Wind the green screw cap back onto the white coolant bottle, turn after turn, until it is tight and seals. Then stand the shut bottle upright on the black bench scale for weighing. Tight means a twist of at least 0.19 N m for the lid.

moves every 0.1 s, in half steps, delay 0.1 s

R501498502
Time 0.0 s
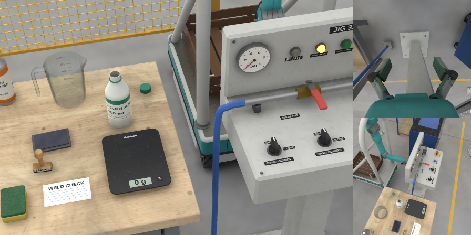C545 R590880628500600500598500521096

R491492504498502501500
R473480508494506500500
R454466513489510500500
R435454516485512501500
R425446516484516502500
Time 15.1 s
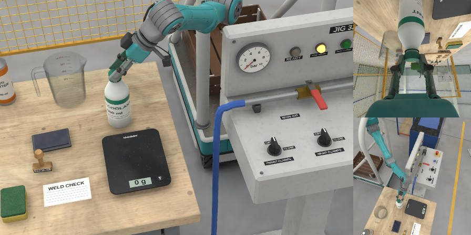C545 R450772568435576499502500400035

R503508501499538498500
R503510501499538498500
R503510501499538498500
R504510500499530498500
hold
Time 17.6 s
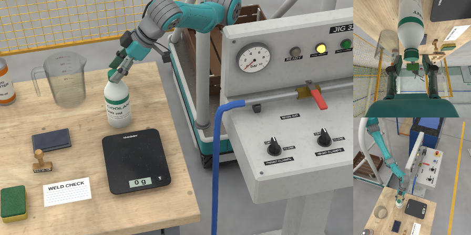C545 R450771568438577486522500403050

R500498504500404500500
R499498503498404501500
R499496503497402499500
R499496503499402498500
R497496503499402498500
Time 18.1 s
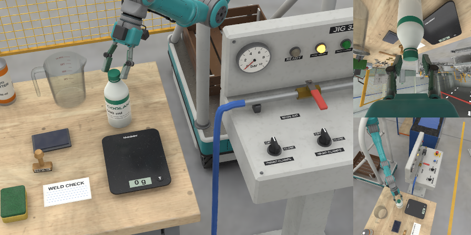C545 R450771568478577440594501466050

R500494504499410498500
R500494504499422498500
R499494503499428498500
R500494504499442498500
R500494504499458498500
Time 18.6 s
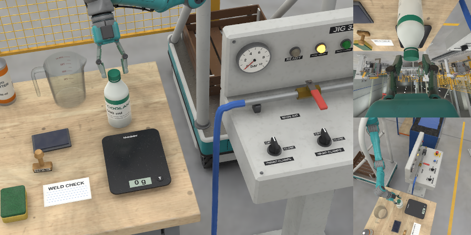C545 R449771568523577441593500536050

R501496502500466500500
R501496504498472501500
R501496504500484500500
R501496504501496502500
R503494503
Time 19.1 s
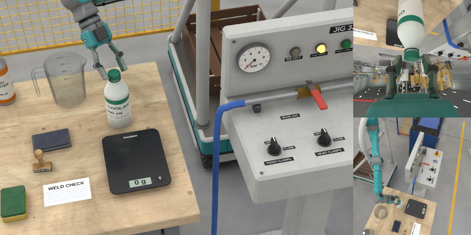C545 R449771568541576450578499563050

hold
hold
hold
R501496504500500500460
R501496504500500500460
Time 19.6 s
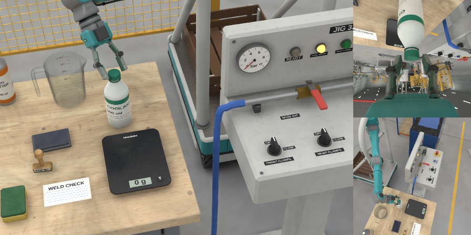C545 R449771568540577450578500563050

R503496503500500500460
R503498503500500500460
R503498501500500500464
hold
R503504503
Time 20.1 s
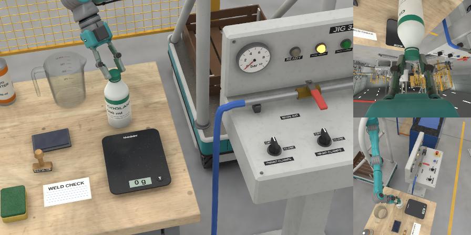C545 R449771568540577450578500563035

R501510504
R501514504
R503516503
R503518503
R503520501
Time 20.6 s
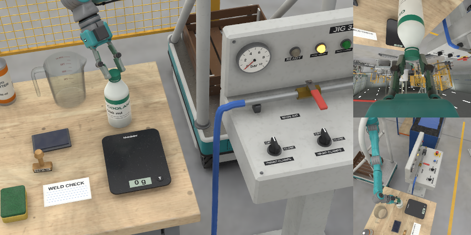C545 R449771568540576450578500563035

R503520501500502500500
R503520503500508500500
R503520503501514502500
R503520501503526501500
R503520501502534499500
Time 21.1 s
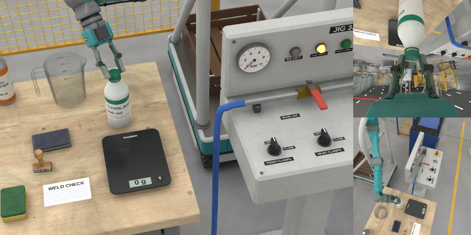C545 R449771568536576446583500556035

R503520503502538499500
R505520502503538501500
R505520502503538501500
R503520503502538499500
R503520501502538499500
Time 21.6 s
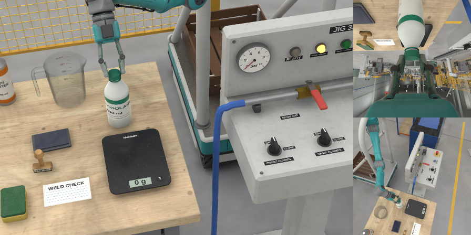C545 R449771568513576436598500520035

R503520501502538499500
R503520503502540499500
R503520501504540499500
R503520501504538499500
R503522501504538499500
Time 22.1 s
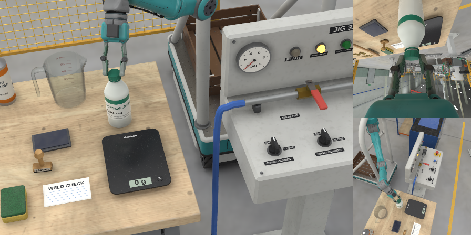C545 R449771568491576435599500487035

R503522501504538499500
R503522503503538497500
R503522503503538497500
R503522501504540499500
R503522501504540499500
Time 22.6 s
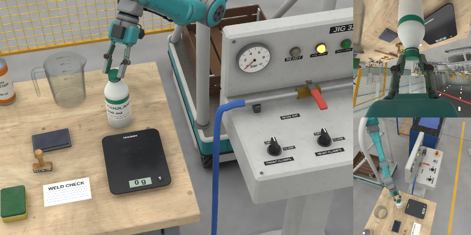C545 R449771568467576444586500450035

R503524501503538497500
R503524501503538497500
R503524501503540497500
R503522501503540497500
R503524501503538497500
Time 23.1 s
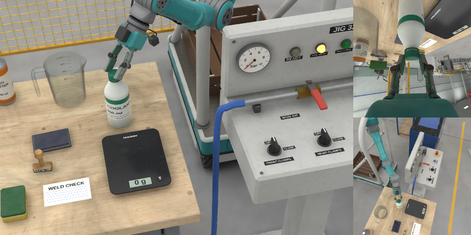C545 R449771568450576457565500424035

R503524503501538497500
R503524503500538496500
R503524501502538495500
R503524501502540495500
R503524501500540496500
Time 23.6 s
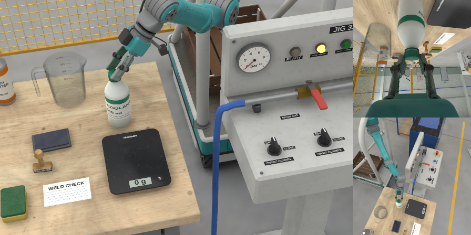C545 R449771568439576477535500406035

R502524499501534497500
R501524502501520497500
hold
hold
R501498502
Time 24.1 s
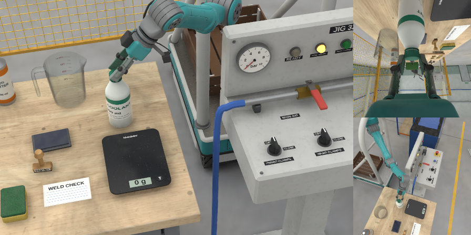C545 R450771568435576489516500401035

R501496502500502500514
R501496502500500500509
R501496504500500500500
hold
hold
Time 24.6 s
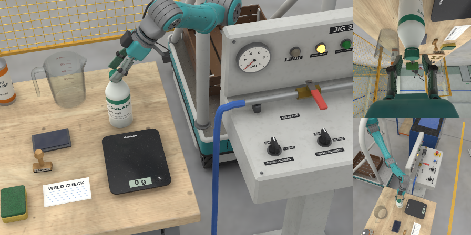C545 R450771568436576490515500401047

R501486502499500498500
R501476502
R501476504499500498500
R501484504
R501490502
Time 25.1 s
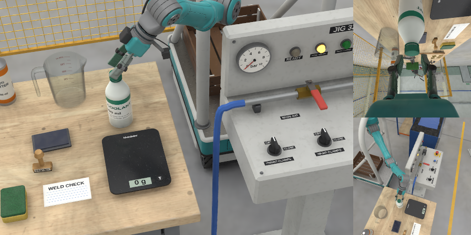C545 R450768568437577490515500401044

hold
hold
R501496504500500500479
hold
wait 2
R501498502
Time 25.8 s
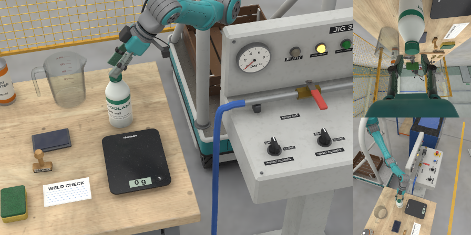C545 R450767568437577490515500401041

hold
hold
R501498504
R501502504
hold
hold
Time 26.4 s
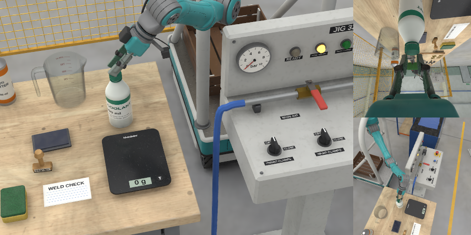C545 R450768568437577490515500401023

hold
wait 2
R501500502
R501506502
R501512502
R501516502
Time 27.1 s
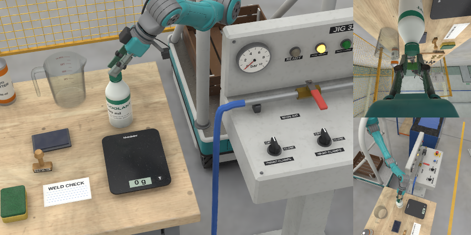C545 R449768568436576490515500401023

R501522502
R501528502
R501534502501508497500
R501538502503522497500
R501540502502534495500
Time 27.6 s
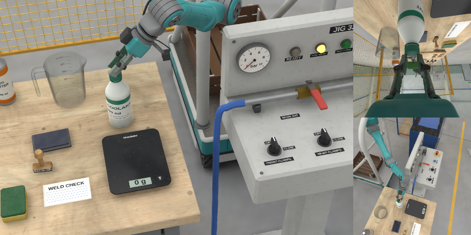C545 R450768568434575494508499400024

R501542502502538495500
R501544502500538496500
R501544502500538494500
R501544502500538494500
R501544502500538494500
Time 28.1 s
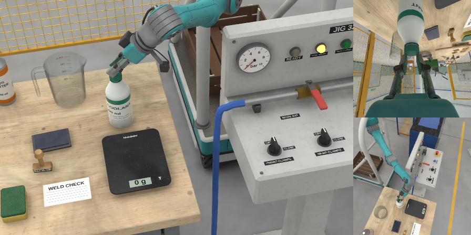C545 R450768568436575517473499404024

R501544504500530494500
hold
hold
hold
R501494502499502496500
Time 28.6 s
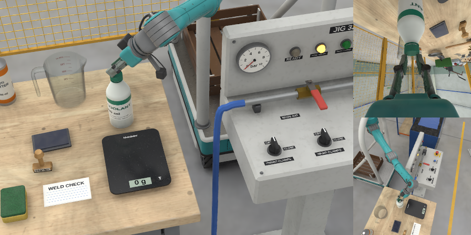C545 R450768568439575525461500408024

R501490502499502496526
hold
hold
hold
hold
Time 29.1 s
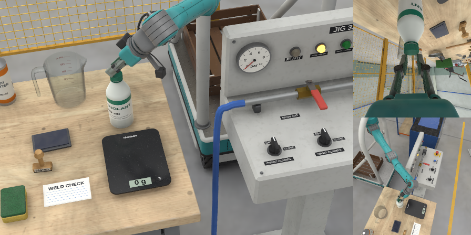C545 R450768568441576525461500408034

hold
hold
hold
R501498504
R503506503
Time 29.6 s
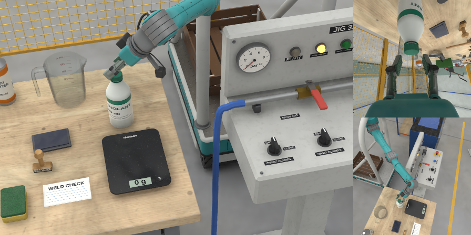C545 R450768568441576525461500408050

R507516502
R507518502
R503514503
hold
R501498504
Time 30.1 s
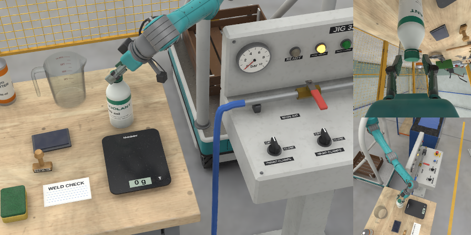C545 R450772567441576525461500408050

R501496504500500500460
R501496504500500500460
R501496504500500500460
hold
R501496502500500500462
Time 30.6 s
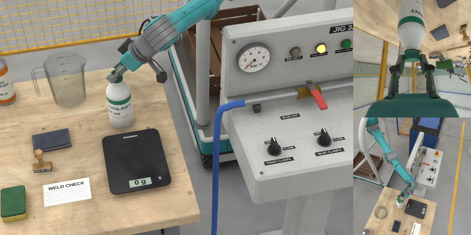C545 R450772568441576526461500408035

hold
R501494504
R501478504500498500500
R501456504498494501500
R504430500498490501500
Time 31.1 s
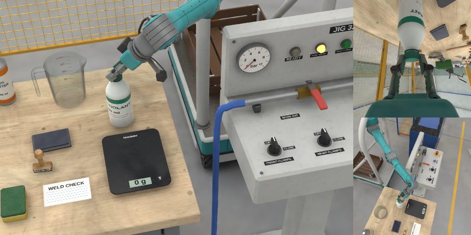C545 R450768567440577524463500407034

R507420495500486500500
R513432478500478500500
R518460461500470500500
R519482454501464502500
R518490457499464503500
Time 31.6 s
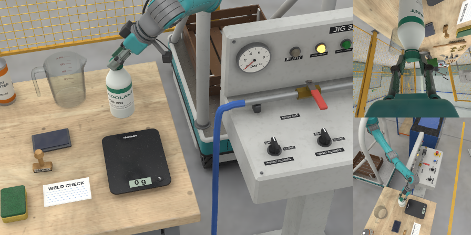C545 R453755559437577510486501401034

R519494459498464501500
R519494461500464500500
R516494464500464500500
R514496465498464501500
R513494467498464501500
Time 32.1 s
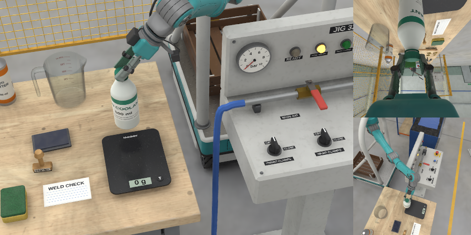C545 R457755548437577487520500402034

R514494469500464500500
R513494472500464500500
R512494474498464501500
R512494474498464501500
R514494474500464500500
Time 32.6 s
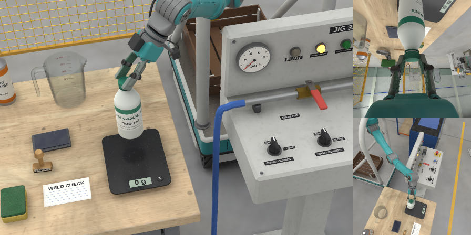C545 R460755539445576467552500415034

R514496474499464498500
R511502477497464499500
R507518480498468501500
R507536485500474500500
R506540493500484500500
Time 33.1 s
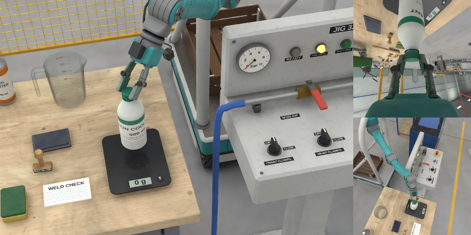C545 R463759532457577452574500433034

R504534500
R503522503
R503514503
R501502504
hold
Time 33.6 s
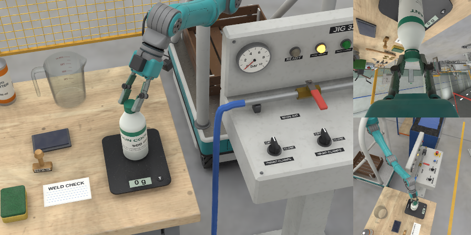C545 R463768532459577450577500437034

hold
R501498502500500500521
hold
hold
hold
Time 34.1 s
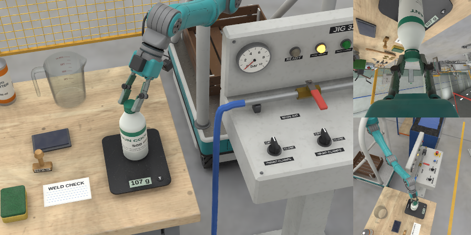C545 R463768532459577450577500437035

hold
hold
R505488507498500501540
R511472513495500504540
R519452523492500507533
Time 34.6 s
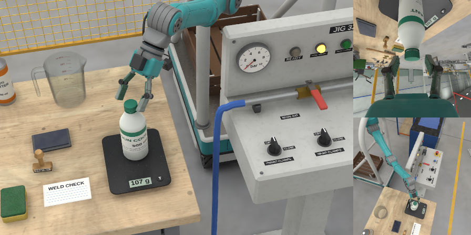C545 R464765533458575449577500437079

R525436533488500509500
R529424538487500511500
R533422541487500511500
R529432536487500511500
R521448528490500508500
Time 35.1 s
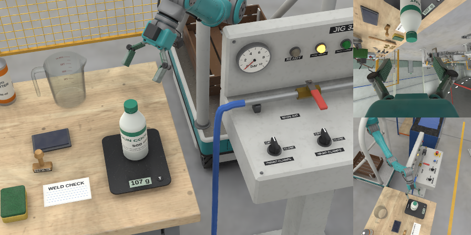C545 R472747542452564440578500437096

R513466518493500505500
hold
R501496504
hold
hold
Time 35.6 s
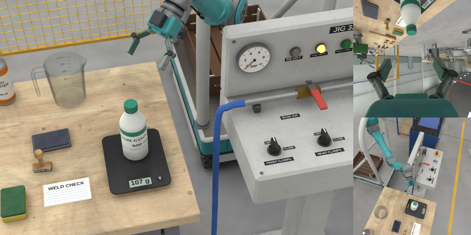C545 R473743544451562439578500437096

hold
hold
hold
hold
hold
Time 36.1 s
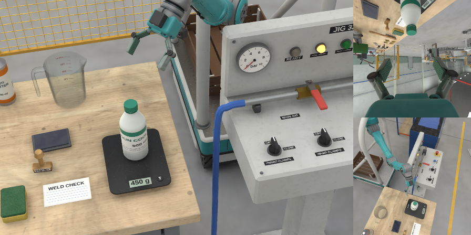C545 R473743544451562439578500437096

done
